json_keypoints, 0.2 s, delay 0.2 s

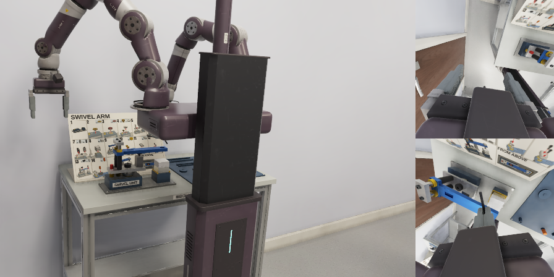R 330 44 197, -17 28 -95, 47 -82 -32, 4. L 268 475 312, 0 1 -100, 0 -100 -1, 94. Base. Camera -1060 650 551, 83 -52 -23, -51 -86 7
{"right": {"points": [349.8, 11.2, 310.8, 324.2, 54.2, 201.1, 335.5, 34.3, 193.3]}, "left": {"points": [268.4, 473.8, 432.2, 268.1, 417.5, 311.8, 268.1, 531.5, 312.5]}, "base": [0.0, 0.0, 0.000]}

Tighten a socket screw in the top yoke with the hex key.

{"right": {"points": [373.4, 72.4, 315.8, 347.2, 159.7, 237.0, 351.4, 145.7, 222.8]}, "left": {"points": [268.5, 474.0, 432.1, 268.2, 417.7, 311.8, 268.2, 531.7, 312.4]}, "base": [0.2, 0.1, 0.000]}
